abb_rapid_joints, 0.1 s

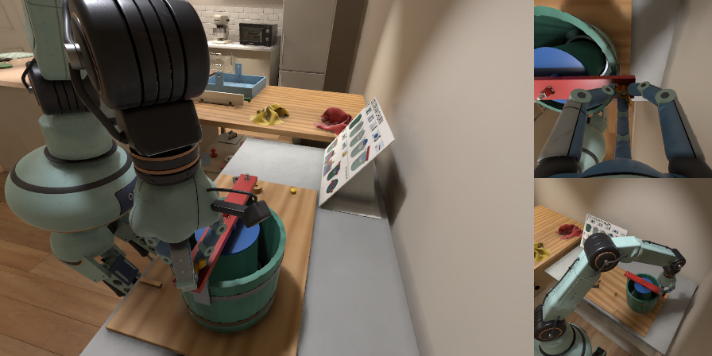R joints 44 31 83 6 60 85, 394 -389 1016, 0 0 -100, -67 -74 0, 12, tips 0 -13 146, 13 9 146, -11 6 146. Torso joints 280. Base. Camera 496 -586 1295, -3 83 -56, 100 6 4
MoveAbsJ [44.4,30.8,83.4,6.0,60.5,84.7], vmax, fine, tool0;
g_MoveTo 11.9;
Set_thumb [0.0,-13.3,145.8];
Set_index [13.4,8.6,145.7];
Set_middle [-10.9,6.3,146.3];
Set_torso [280.0];
Set_base [0.0,0.0,0.0];

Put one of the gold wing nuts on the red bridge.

MoveAbsJ [44.4,31.0,83.1,5.9,60.6,112.4], vmax, fine, tool0;
g_MoveTo 0.0;
Set_thumb [-1.0,-8.3,143.8];
Set_index [5.7,5.3,142.1];
Set_middle [-6.9,3.3,144.3];
Set_base [-0.2,-0.2,0.0];
